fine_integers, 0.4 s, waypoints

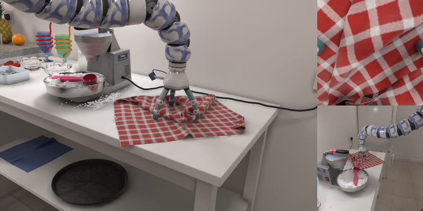R 695 -418 15, 0 0 -100, 94 -35 0, 142, tips 0 -81 147, 70 41 147, -70 41 147. Camera -137 -893 406, 78 51 -36, 56 -83 3
69478,-41815,1543,-25772,-17920,-63,14210,0,-8068,14660,7008,4073,14661,-7001,4077,14684

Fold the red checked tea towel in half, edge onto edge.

69522,-41788,1325,-26931,-16063,74,14202,0,-8145,14601,6688,4126,14767,-6860,3705,14689
